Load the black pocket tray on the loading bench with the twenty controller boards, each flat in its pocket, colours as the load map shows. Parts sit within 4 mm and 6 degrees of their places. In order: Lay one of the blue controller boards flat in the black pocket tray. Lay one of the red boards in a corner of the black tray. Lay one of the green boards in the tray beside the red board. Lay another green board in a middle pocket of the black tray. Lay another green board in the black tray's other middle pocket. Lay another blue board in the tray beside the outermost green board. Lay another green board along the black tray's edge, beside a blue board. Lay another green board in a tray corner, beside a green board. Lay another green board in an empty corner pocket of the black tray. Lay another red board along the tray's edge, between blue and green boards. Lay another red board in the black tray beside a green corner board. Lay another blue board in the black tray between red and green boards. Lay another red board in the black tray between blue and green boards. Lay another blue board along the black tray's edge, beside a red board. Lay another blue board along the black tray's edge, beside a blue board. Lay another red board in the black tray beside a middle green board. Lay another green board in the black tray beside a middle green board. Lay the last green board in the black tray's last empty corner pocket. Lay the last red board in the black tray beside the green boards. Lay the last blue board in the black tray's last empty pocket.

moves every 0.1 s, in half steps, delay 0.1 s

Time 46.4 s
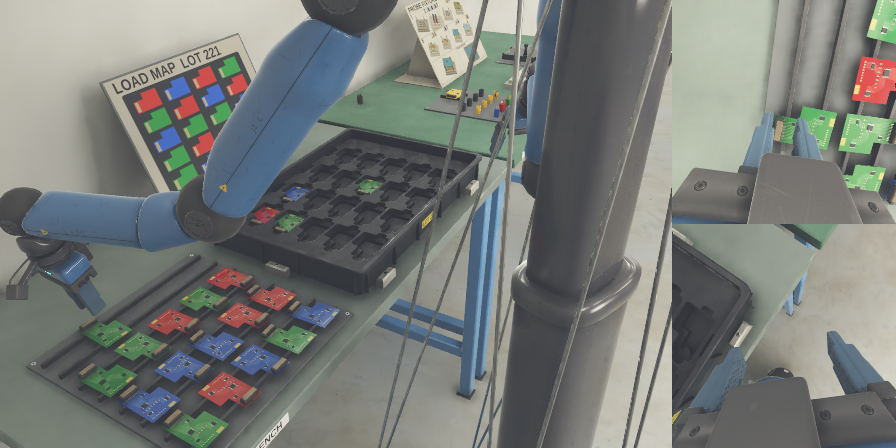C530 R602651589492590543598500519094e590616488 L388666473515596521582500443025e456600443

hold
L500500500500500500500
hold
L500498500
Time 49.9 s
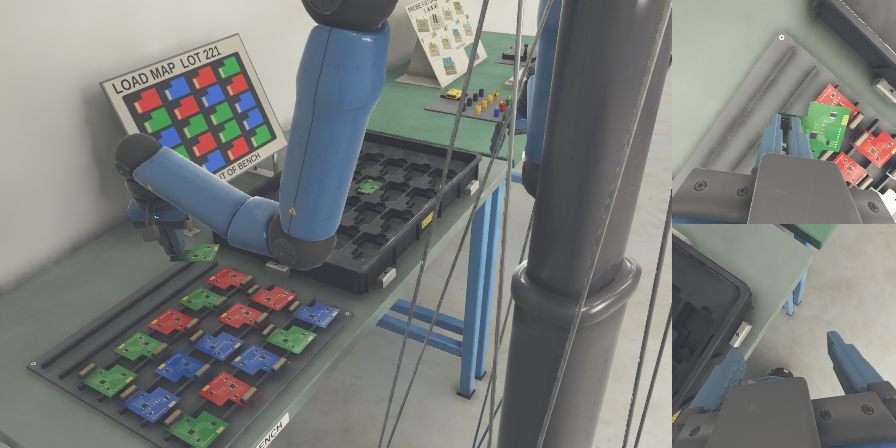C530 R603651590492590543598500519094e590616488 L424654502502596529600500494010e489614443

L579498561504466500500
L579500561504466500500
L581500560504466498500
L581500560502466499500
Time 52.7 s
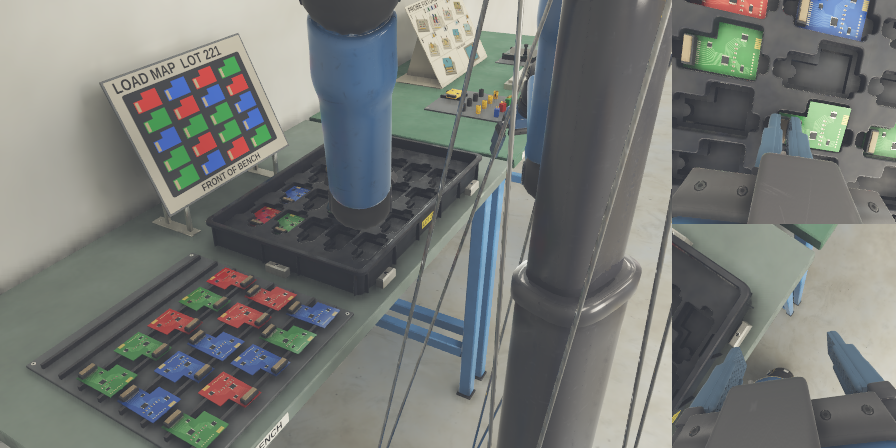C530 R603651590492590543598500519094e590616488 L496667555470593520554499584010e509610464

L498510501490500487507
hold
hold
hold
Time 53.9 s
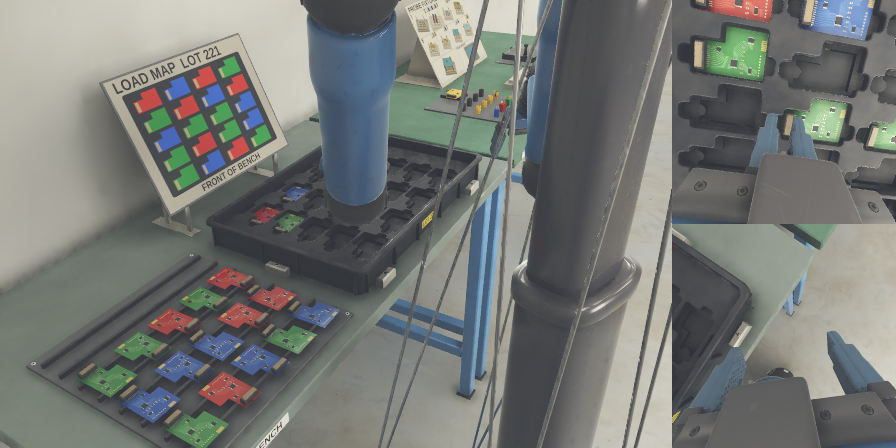C530 R603652590492590543598500519094e590616488 L494662553479597514558501581017e507610466

L446472417500530500500
L441486410500532500500
L440494408500532500500
L440498408498534501500
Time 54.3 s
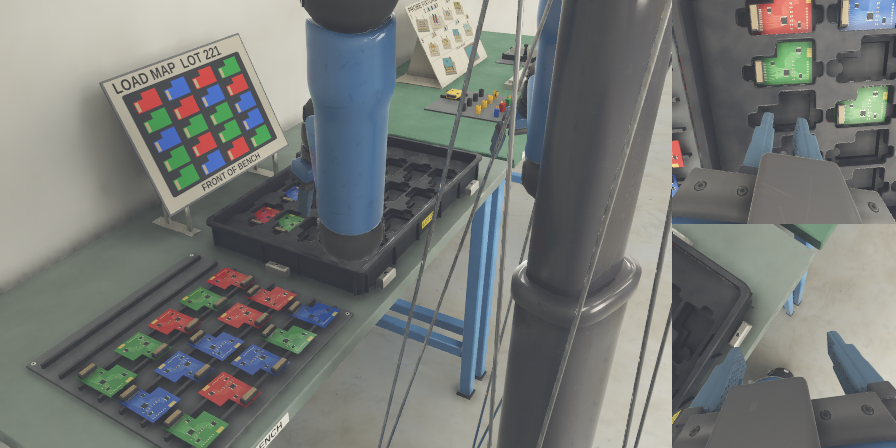C530 R602651589492590543598500519094e590616488 L483656535483597519575500566025e505615448

L441500410498534501500
L441500410500534500500
L440500408501534502500
L442500408499532503500
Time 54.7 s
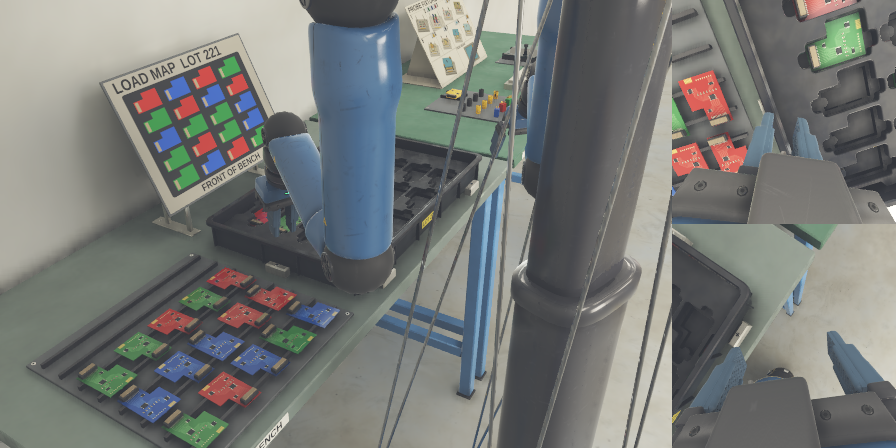C530 R603652590491590543598500519094e590616488 L470656515489597523590499544025e507617431

L442502408498532501500
L442502408498532501500
L442502408498534501500
L440502408498534501500
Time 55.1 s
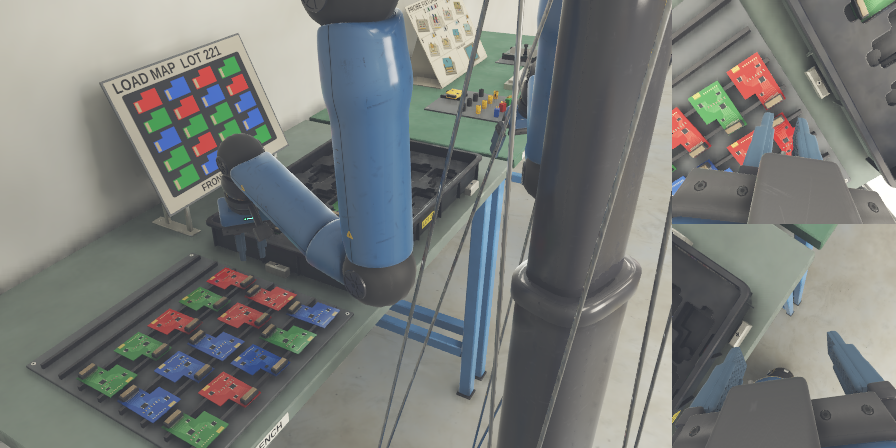C530 R603651589492590543598500519094e590616488 L457656494495597526598500520025e514616423

L440502408498532501500
L442504408498532501500
L441506406498534501500
L441508406498534501500
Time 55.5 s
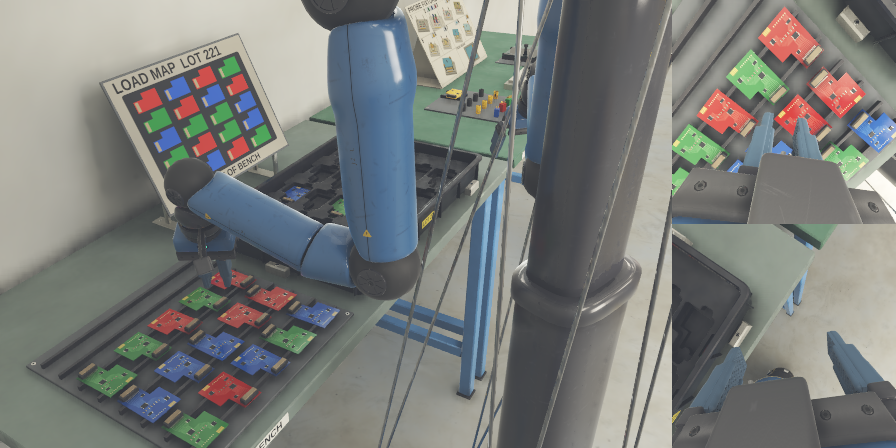C530 R603652590491590543598500519094e590616488 L444656474502596526600500494025e516616427

L439510407498532501500
L439514407498532501500
L442516408498532501500
L442520408497532499500
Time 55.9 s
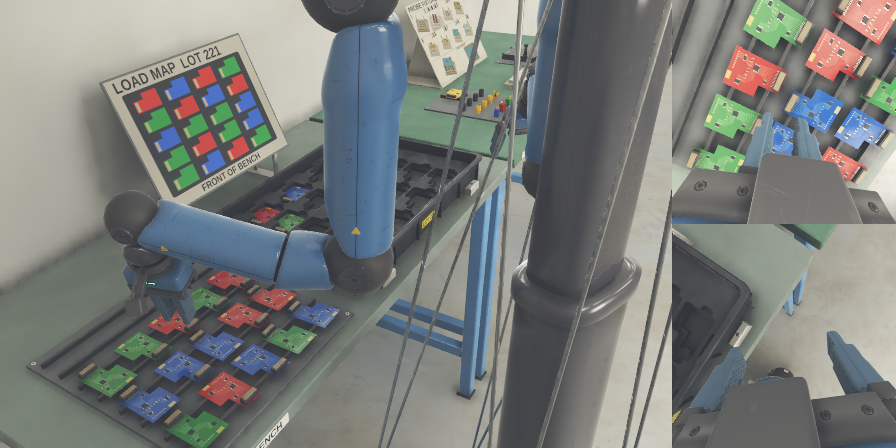C530 R603652590491590543598500519094e590616488 L432659453508596526595501469025e507617431

L443526409497532499500
L449528420498528501500
L458526435498522501500
L471522454498516501500
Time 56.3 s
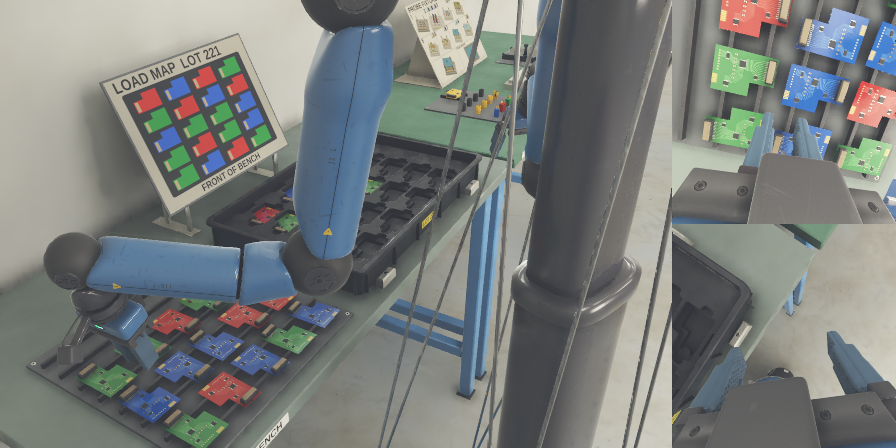C530 R602651589492590543598500519094e590616488 L420665435513596523586501449025e493616430

L482516469498510501500
L491508484
L497502497498502501500
L500500500
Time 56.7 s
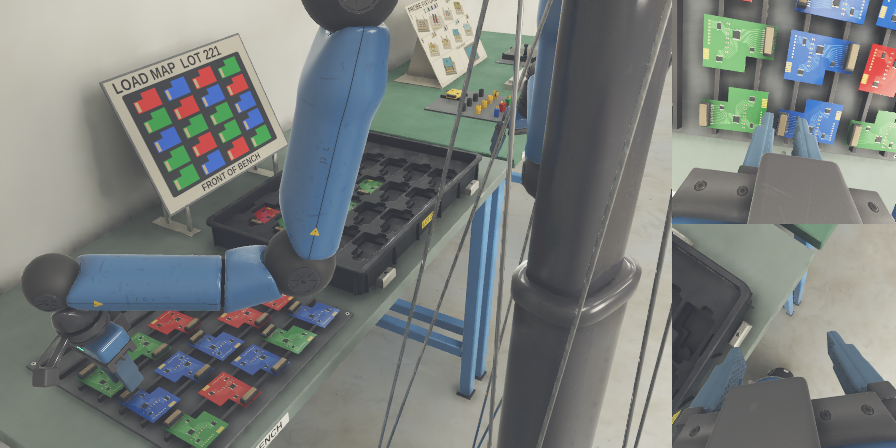C530 R603651590492590543598500519094e590616488 L417668429515596522582500443025e487614428

hold
L500502500
L500514500
L500524500500498500500
L500522500
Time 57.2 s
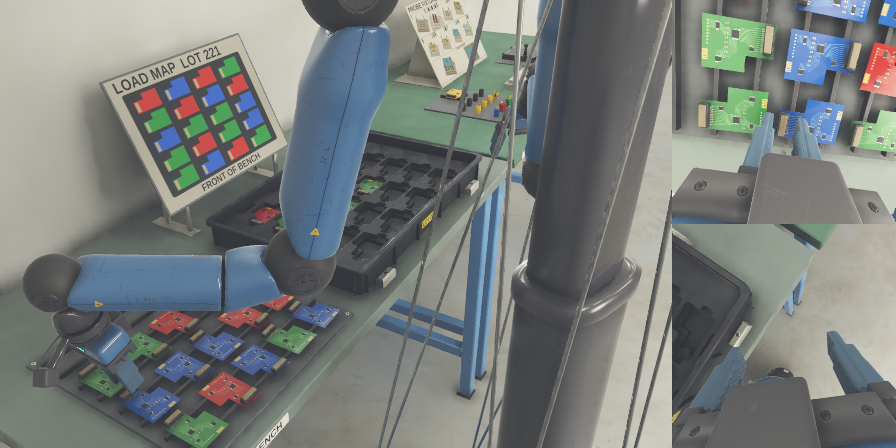C530 R603651590492590543598500519094e590616488 L417669429515597521582500443025e487614428

L500514500
hold
hold
L500498500500500500475
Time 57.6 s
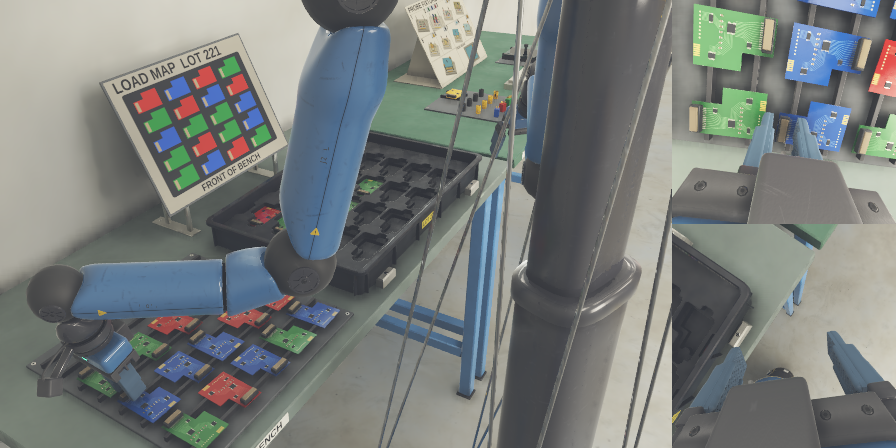C530 R603651590492590543598500519094e590616488 L417672429514597522583500444025e487614428

hold
L500500500
hold
hold
hold
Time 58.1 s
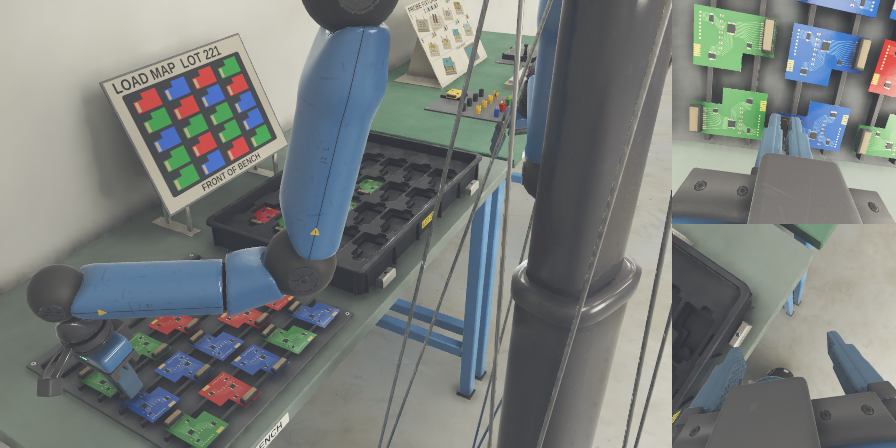C530 R603652590492590543598500519094e590616488 L417672429515597522583500444010e487614428

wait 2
L500484500
L503468503
L513458520500492500500
L525452542500482500500
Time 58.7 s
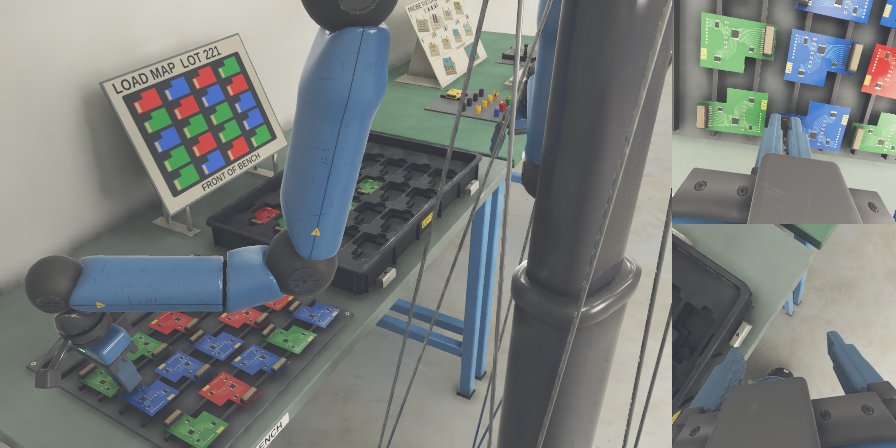C530 R602651590492590543598500519094e590616488 L417669429514597522583500444010e488614428

L539456564501472497500
L548466579503466497500
L552474584504464498500
L552480584504464498500
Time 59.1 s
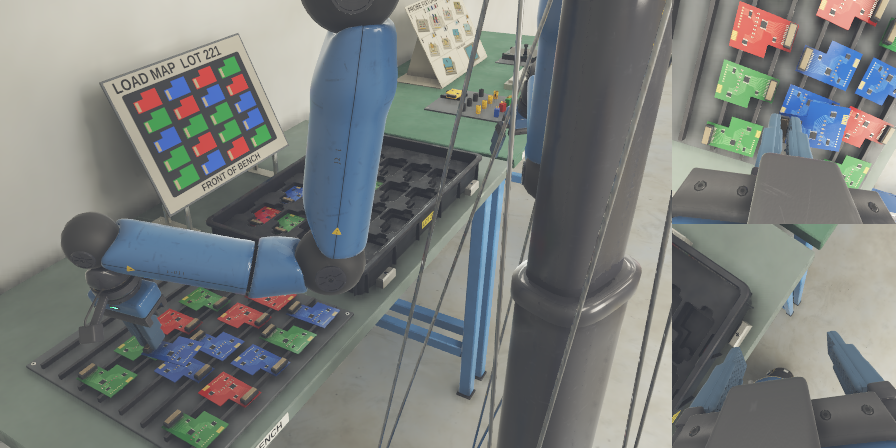C530 R603652590492590543598500519094e590616488 L426659445510596524593500464010e497616431

L550484583504464498500
L550488585505464498500
L552490584506462499500
L551492582504462500500
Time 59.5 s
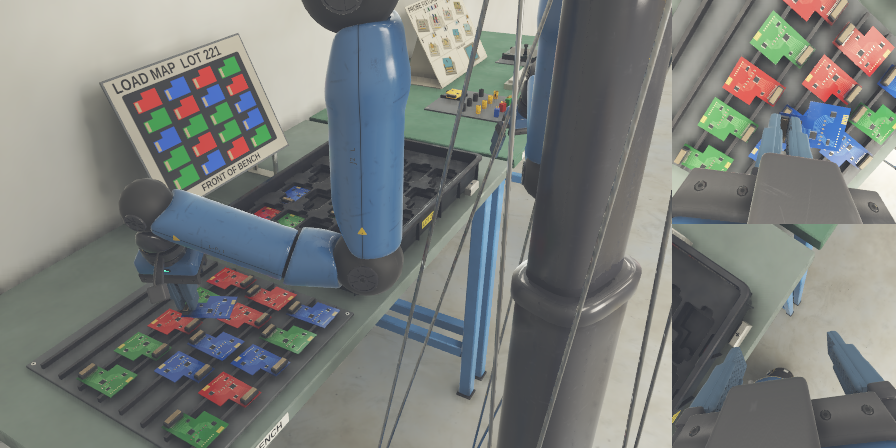C530 R603651590492590543598500519094e590616488 L437656463503596528600500491010e510617430

L551494582504464498500
L551496582504464498500
L550498583504464500500
L550498583504464500500
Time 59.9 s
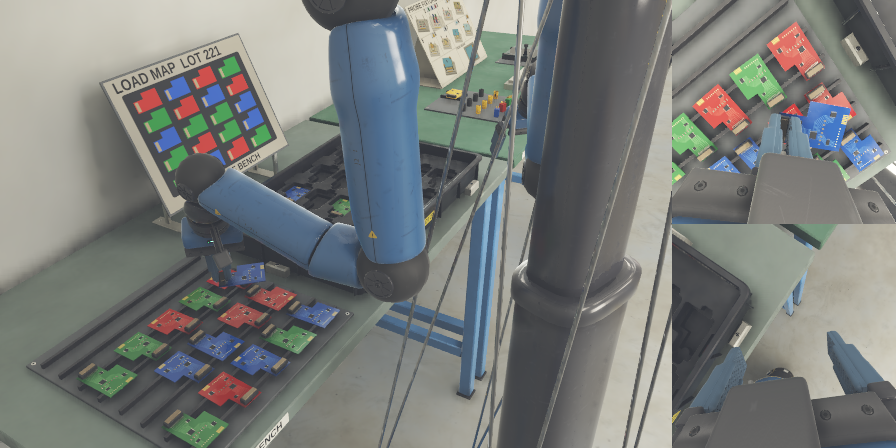C530 R603652590492590543598500519094e590616488 L448654481494595529598500520010e518616425

L551500580504464500500
L551500580504464500500
L551500582504464500500
L551500582504462500500
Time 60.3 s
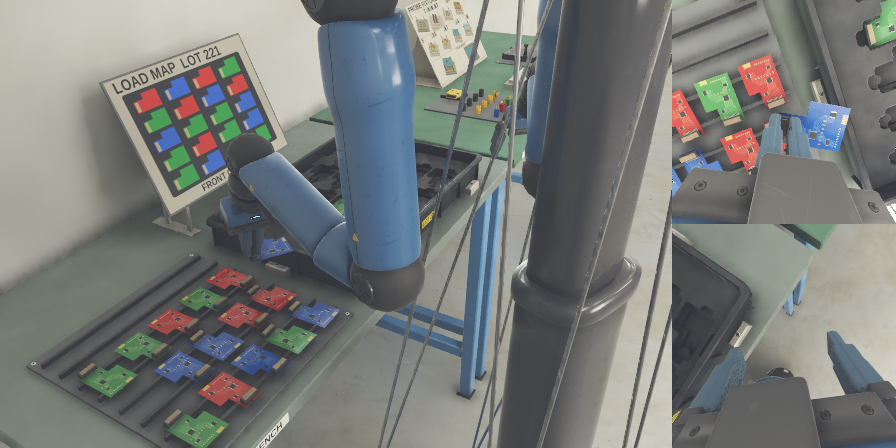C530 R603651589492590543598500519094e590616488 L459654499485595529589500546010e516615420

L551500582504464500500
L551502582504464500500
L551504580503464501500
L552508578503466501500
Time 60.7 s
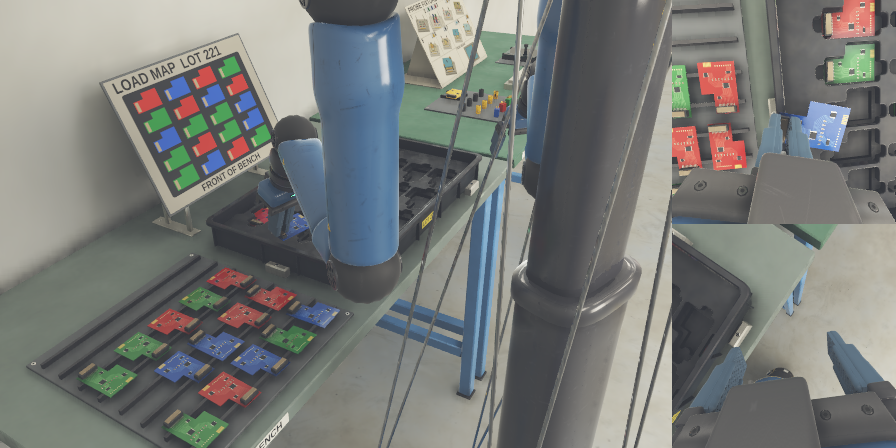C530 R603651590492590543598500519094e590616488 L471655517476594526572499569010e509616426

L544522566502470499500
L533536551502476499500
L521536532502486499500
L511528515502494499500
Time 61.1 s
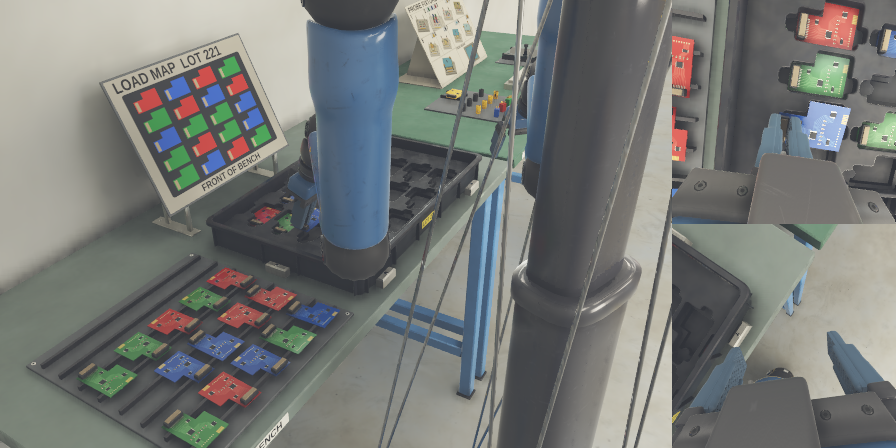C530 R603652590492590543598500519094e590616488 L479660530471593521556499583010e506616439

L504514505
L503504501500498500500
hold
hold
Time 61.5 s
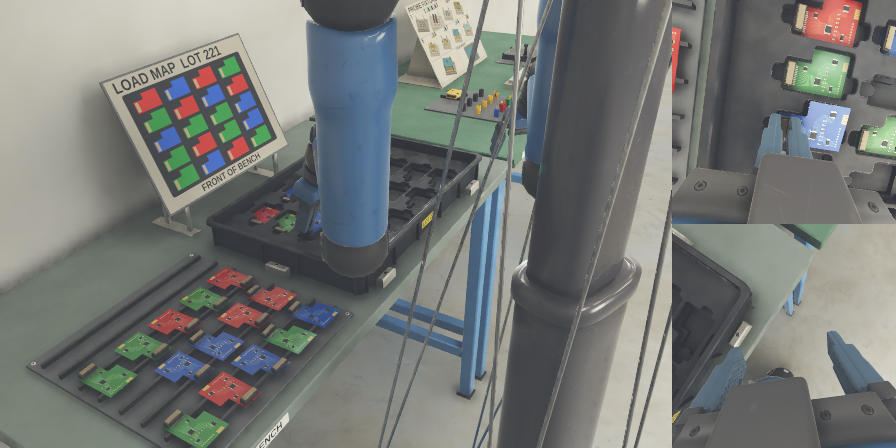C530 R603651589492590543598500519094e590616488 L480663532471593521554499584010e506616440

L500508500
L499516498501500502500
L500514496
L503508497
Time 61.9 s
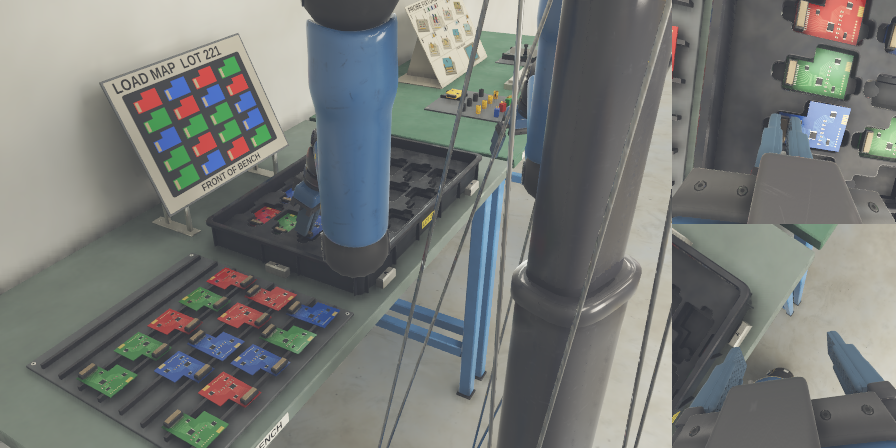C530 R603652590492590543598500519094e590616488 L480666531470593521554499584010e506616440

L504506498
L504506498497500499500
L500510500492500491500
L498514501486502482510
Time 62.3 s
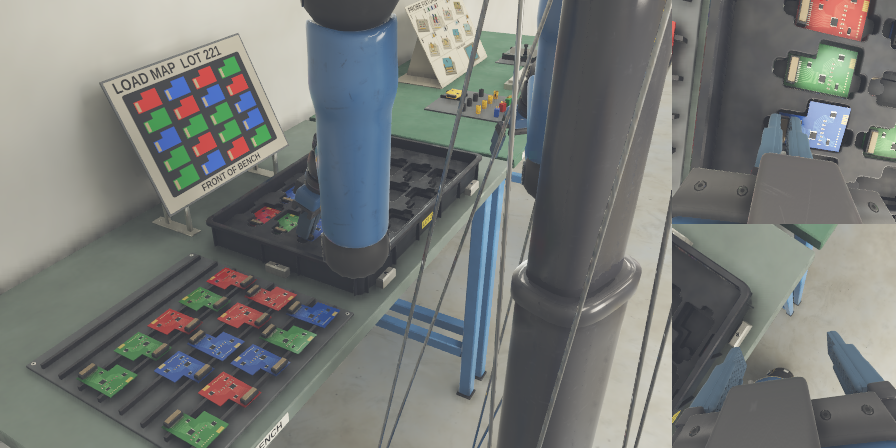C530 R603651589492590543598500519094e590616488 L481667531471594519554499584010e506616440

L498510501490502487507
hold
hold
hold
